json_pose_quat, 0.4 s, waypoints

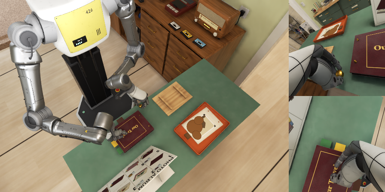R 520 -109 55, 24 67 -70, -23 -66 -71, 10, tips 16 32 134, 16 69 135, 6 47 80, -11 44 71. L 428 86 48, 0 0 -100, -79 -61 0, 14, tips 16 -35 134, 26 -67 135, 7 -64 135, -11 -46 60. Base. Camera 851 -241 1108, -38 32 -87, 63 78 1
{"right": {"position": [0.520, -0.109, 0.055], "rotation": [0.381, -0.909, 0.152, -0.068], "gripper": 0.010, "thumb": [0.016, 0.032, 0.134], "index": [0.016, 0.069, 0.135], "middle": [0.006, 0.047, 0.080], "ring": [-0.011, 0.044, 0.071]}, "left": {"position": [0.428, 0.086, 0.048], "rotation": [0.001, 0.898, -0.440, 0.002], "gripper": 0.014, "thumb": [0.016, -0.035, 0.134], "index": [0.026, -0.067, 0.135], "middle": [0.007, -0.064, 0.135], "ring": [-0.011, -0.046, 0.060]}, "base": [0.000, 0.000, 0.000]}

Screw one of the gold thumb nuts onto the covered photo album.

{"right": {"position": [0.519, -0.110, 0.049], "rotation": [0.380, -0.910, 0.155, -0.066], "gripper": 0.021, "thumb": [0.016, 0.033, 0.134], "index": [0.013, 0.092, 0.137]}, "left": {"position": [0.498, 0.066, 0.069], "rotation": [0.000, 0.898, -0.440, 0.000], "gripper": 0.000, "thumb": [0.016, -0.044, 0.131], "index": [0.025, -0.061, 0.134], "middle": [0.007, -0.061, 0.133], "ring": [-0.011, -0.046, 0.061]}}
